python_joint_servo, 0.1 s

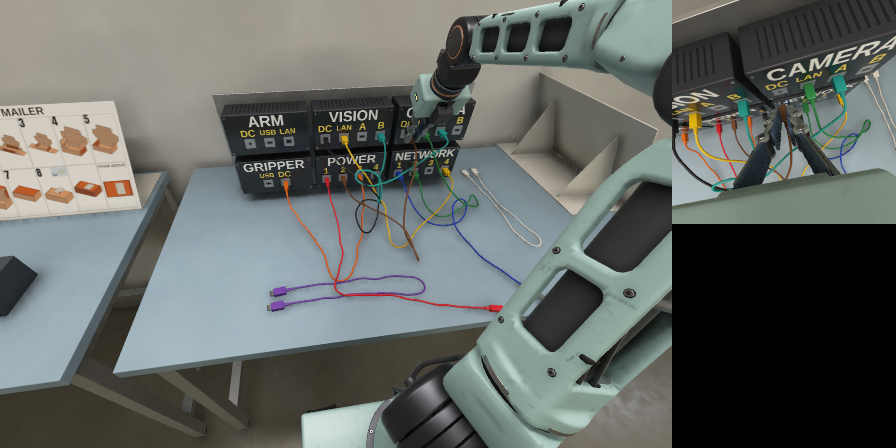R joints -112 -28 -114 93 -27 44 2, 627 -163 220, 55 0 -84, 1 -100 0, 11. Torso joints 270. Base. Head -8 45. Camera 0 124 558, 70 -10 -71, -14 -99 0
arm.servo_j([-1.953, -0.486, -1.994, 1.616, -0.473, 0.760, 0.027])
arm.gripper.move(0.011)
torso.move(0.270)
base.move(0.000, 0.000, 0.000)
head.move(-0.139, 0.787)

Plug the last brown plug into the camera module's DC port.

arm.servo_j([-2.002, -0.521, -2.022, 1.574, -0.498, 0.772, 0.041])
arm.gripper.move(0.000)
head.move(-0.140, 0.789)
